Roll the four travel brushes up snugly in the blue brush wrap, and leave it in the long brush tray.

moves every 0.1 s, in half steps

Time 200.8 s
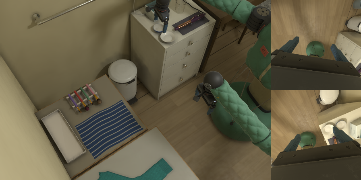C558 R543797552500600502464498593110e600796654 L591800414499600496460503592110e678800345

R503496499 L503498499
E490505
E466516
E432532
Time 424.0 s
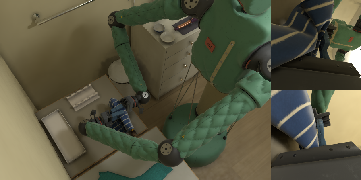C558 R469832419416484447512401509015e479789560 L482835418587517547513402511023e539771343

L489494493e475480527
L481492485e464462533
L474492478500500500503e454446541
L471492473e447434552
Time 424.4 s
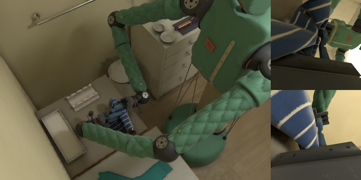C558 R469832419416484447512401509015e479789560 L478834415587517547513401511023e533762347

L473492467e445428559
L483490467499496506500e470460532
L493490466497494512505e504496491
L509494461494488517500e528508451
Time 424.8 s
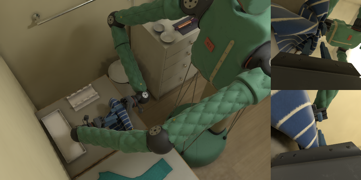C558 R468831420416484447512401510015e479789560 L473833408585520549516402512031e528749348

L517496461493484523500e541502427
L520492457492482527500e550496415
L522492456489480528504e556496414
L520492457490480526500e557492423
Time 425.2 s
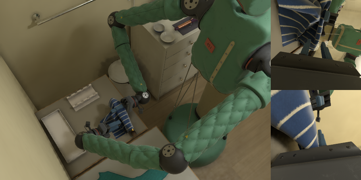C558 R469832419416485447512401509015e479789560 L476832399573539557532408522035e540746328

L520494457492482527500e560496427
L521498462494484527500e562506434
L518498465493484529500e559500440
L519502470493486529500e553492448
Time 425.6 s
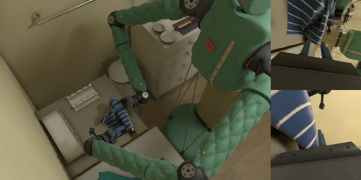C558 R469831419416484447513401509015e479789561 L480830390555556562547418532035e555744310

L523504470495488532500e552490450
L525504471495488532500e556488451
L527506473495488532505e558492454
L530504476495490532500e559492458
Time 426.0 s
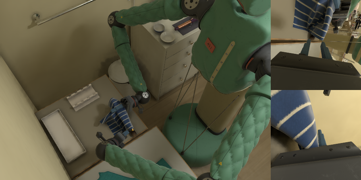C558 R469832419416484447512401509015e479789561 L485831383534569564562432540035e569740298

L532506478497490532500e563494459
L529506482497488532500
L528508486495488532500
L525504489495490532500
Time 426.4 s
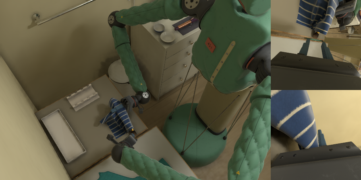C558 R469831419416484447512401509015e479789561 L491832379511577563572450548040e583737289

L525508498495490532500
L525510506495492532500e541500481
L526514514492494533500e530498486
L526520520492496533500e521500490
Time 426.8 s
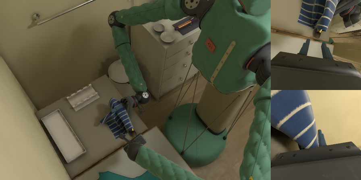C558 R469831419416484447513401509015e479789561 L496835380489579560579471554040e594735284

L527526527492498533500
L521528525491498531500
R502496500 L513528525491498529500
L506528526493498521500
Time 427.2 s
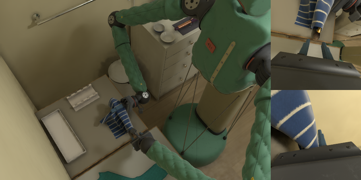C558 R469831419416484447513401509015e479790561 L500840385469578555583494556040e595735283

L501526525495500511500
L498520520496500507500
L498514516497500505500
L500506508
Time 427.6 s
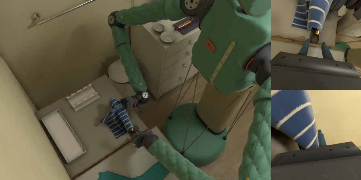C558 R469832419416484447512401509015e479790561 L500845390464577552583501556040e594741284

L502500502
hold
hold
L501502504
L499506506
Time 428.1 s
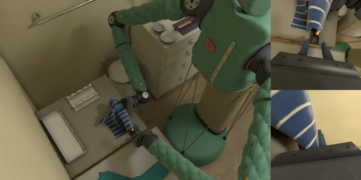C558 R469831419416484447513401509015e479790561 L500846390464577552583501556040e593742285

L496510507
L496510509e479504512
L496510509
L496510507
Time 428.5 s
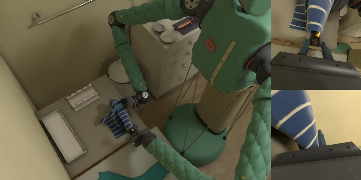C558 R469831419416484447513401509015e479789561 L498848392464577552583501556040e591743286

L496510507
L496506507
hold
hold
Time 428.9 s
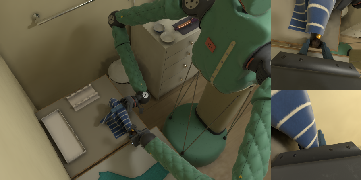C558 R469832419416484447512401509015e479789561 L497850393464577552583501556040e589745287

L502498500500500500497
hold
L504498501500500502497
hold
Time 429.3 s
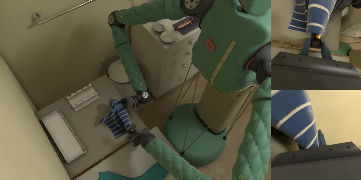C558 R469831419416484447512401509015e479789561 L497850393464577552583501556035e589745287

L504498501500500500497
hold
L504498501500500500497
hold
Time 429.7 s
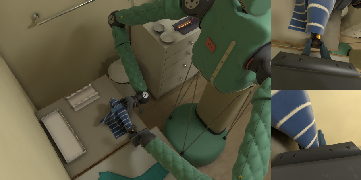C558 R469831419416484447512401509015e479789561 L497850393464577552583501556029e589745287

L502498500500500500497
hold
L504498501500500500497
L504498501
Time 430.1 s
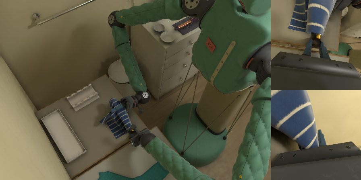C558 R469831419416484447512401509015e479789561 L497850393464577552583501556024e589745287

L504498501500500500497
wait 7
L504496501
L504492499496500499500
L507488497494500499500
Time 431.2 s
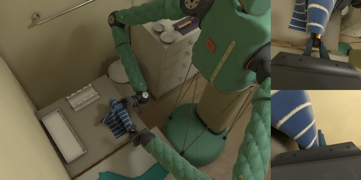C558 R469831419416484447512401509015e479789561 L497849393464578551583501556024e589745287

L507488497497500497500
L507488497497500497500
L507486497494500499500
L507486497494500499500
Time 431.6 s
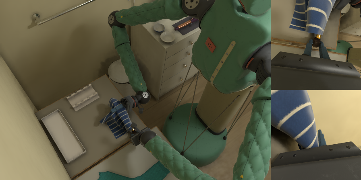C558 R469831419416484447512401509015e479789561 L498847392466581548583502556024e589742287

L507486497495500497500
L505488497497500497500
L505488497497500497500
L504488499495500497500
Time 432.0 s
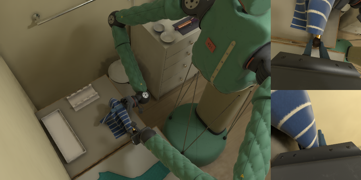C558 R469831419416484447512401509015e479789561 L499845391468583545583501556024e588740287

L504486501495500497500
L504488499495500497500
L506488499497500497500
L506488501497500497500
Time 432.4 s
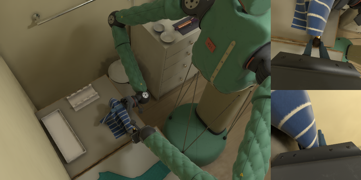C558 R469831419416484447512401509015e479789561 L499843391470585542582501557024e587737287

L506486499495500497500
L506486499
L504486499497500497500
L504488499495502497500e482482506
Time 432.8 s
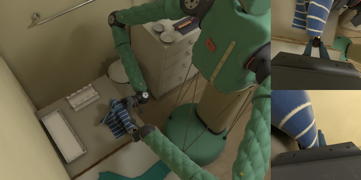C558 R469831420416484447512401509015e479789561 L499840391472587540583501556024e586735287

L504486499495502497500e482482506
L504488499495500497500e487486503
L504486501e487488505
L504486501496500499500e486488507
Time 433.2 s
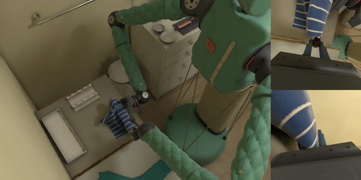C558 R469832420416484447512401509015e479789561 L500838391473589537583502556024e583731288

L504486501495500497500e489490504
L504486501e488492506
L506488501497500497500
L504486499497500497500
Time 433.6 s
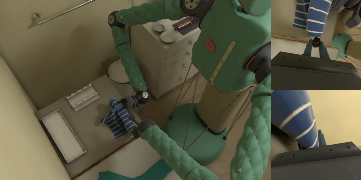C558 R469831420416484447512401509015e479789561 L500835391475591534583502556024e582729288

L504488501497500497500
L504486501496500499500
L503486503494500499500
L503488503495500497500
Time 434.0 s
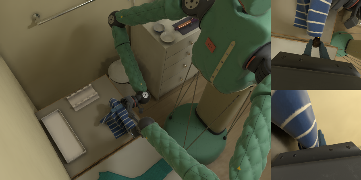C558 R469831420416484447512401509015e479789561 L500833392477592530583502556024e580726289

L501488504497502497500
L501488504497502497500
L501488506
L501490506498500500500
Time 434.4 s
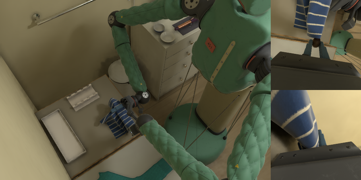C558 R469832420416484447512401509015e479789561 L500831393479594528583502556024e577724290

L501494504
hold
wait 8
L502496500
hold
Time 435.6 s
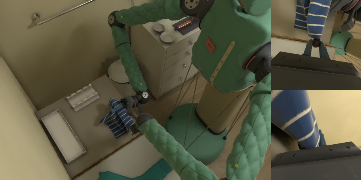C558 R469831420416484447512401509015e479789561 L499830393479594528583502556024e577724291

hold
hold
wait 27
R501492496503502497500 L500488498
R497486493506500491500 L495478495
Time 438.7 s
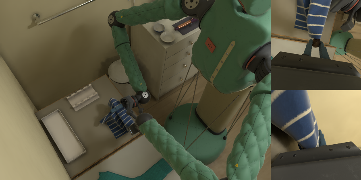C558 R468831419416487448511401508015e479789561 L499829393479594528583502556024e577723291

R490478491509500486497 L492468492
R484474490513500480500 L488460489
R484472488516500477500 L485456486e498472500
R485474486515500479497e477468493 L483460486
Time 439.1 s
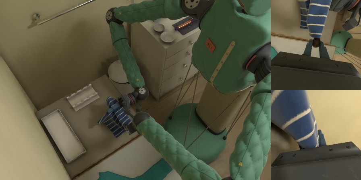C558 R465826417415505447496400498015e476784562 L495821391479594528583502556024e578718290

R483478486513500478500 L481462485
R481478485513500478500 L479464485
R481484483515500479500 L477470484
R478482481516500477500 L473468482
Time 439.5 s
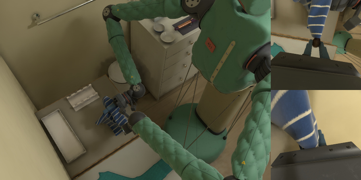C558 R460822414418524449480403488015e472778561 L490814387479594528583502556024e578713290

R478484481514500476500 L474472480
R473484482513500478500 L470474479
R470484481513500480500e473466475 L468474478
R470488481513500480497 L467478476
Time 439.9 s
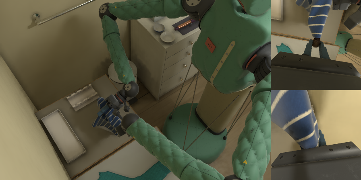C558 R454819410423541452465409479015e467771558 L483809383479594528583502556024e578711290

R471492481513500480500 L467482476e486498509
R471496483510500482500 L466484478
R470496481509500486500 L462488477
R466500478509500486500 L461492473
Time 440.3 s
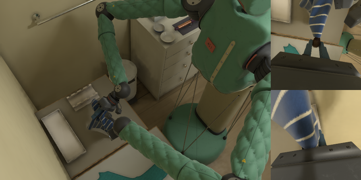C558 R448819407428553455455415473015e464766554 L475807378479594528583502556024e577710291

R463500475509500486500 L458494470
R461500473509500488500 L455494471e476512515
R461498473507500489500e482486461 L457494472e476510515
R468500478506500491497 L463492475
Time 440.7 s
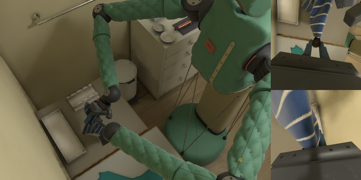C558 R438820400434563459446422467015e460763548 L464806371479594528583502556024e574711293

R477494484504500493500 L475492482
R490500490 L488500489
hold
R500496498502500500500
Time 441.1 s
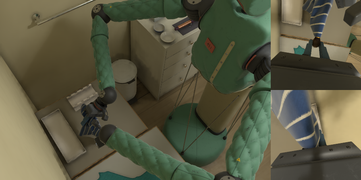C558 R435820399436565459444424466015e459762545 L461806369479594528583502556024e573712293

hold
hold
hold
hold
